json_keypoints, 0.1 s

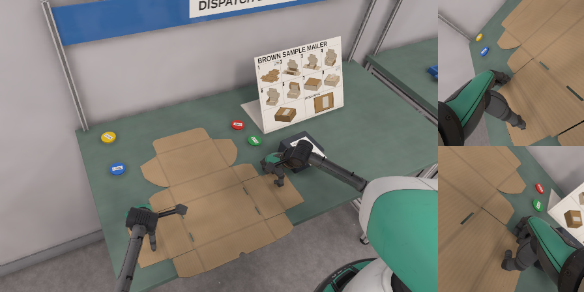R 505 -229 881, -17 1 -99, 98 -8 -17, 25, tips 16 19 106, 16 75 108, 6 44 74, -10 40 66, -21 39 59. L 537 227 902, -12 2 -99, -96 23 13, 96, tips 15 12 123, 21 -105 124, 4 -107 125, -12 -107 122, -27 -104 103. Base. Camera 53 371 1834, 53 -41 -74, -55 -83 7
{"right": {"points": [525.8, -230.7, 998.8, 483.5, -227.2, 884.3, 527.4, -230.7, 876.8], "thumb": [16.4, 19.4, 106.3], "index": [16.4, 74.6, 107.5], "middle": [6.1, 43.5, 74.2], "ring": [-9.7, 40.5, 66.1], "little": [-21.2, 39.3, 59.3]}, "left": {"points": [551.8, 224.9, 1021.1, 481.0, 240.8, 909.3, 592.9, 214.0, 894.8], "thumb": [14.8, 12.3, 123.0], "index": [21.0, -105.4, 124.0], "middle": [4.1, -106.9, 125.4], "ring": [-12.4, -107.1, 121.7], "little": [-27.5, -103.6, 102.6]}, "base": [0.0, 0.0, 0.000]}

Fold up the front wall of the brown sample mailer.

{"right": {"points": [523.5, -231.0, 997.4, 481.0, -227.5, 883.1, 524.4, -231.0, 875.4], "thumb": [16.2, 19.3, 106.8], "index": [16.5, 74.0, 107.9], "middle": [6.1, 43.6, 74.1], "ring": [-9.7, 40.5, 66.7], "little": [-20.5, 39.2, 59.5]}, "left": {"points": [549.4, 225.2, 1019.7, 477.7, 241.1, 908.5, 589.5, 214.4, 893.0], "thumb": [14.8, 12.4, 123.1], "index": [21.0, -105.7, 124.2], "middle": [4.2, -103.2, 125.4], "ring": [-12.3, -107.2, 121.7], "little": [-27.6, -104.2, 102.5]}}
